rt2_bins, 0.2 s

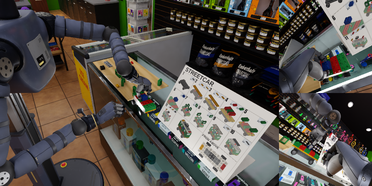R 455 -48 73, 78 37 -50, 45 22 87, 0, tips 21 44 80, 18 47 124, 6 43 74, -10 40 66, -22 39 60. L 557 66 76, 0 -1 -100, -83 -56 1, 15, tips 10 -26 123, 15 -68 125, 7 -45 63, -10 -43 56, -22 -42 51. Base. Camera 511 -748 674, 2 82 -58, 100 -3 0

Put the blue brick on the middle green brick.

0 128 128 128 128 128 128 255 128 128 128 128 128 128 128 128 128 128 128 128 128 128 128 128 128 128 128 128 128 205 128 130 128 128 126 128 128 128 128 128 128 128 128 128 128 128 128 128
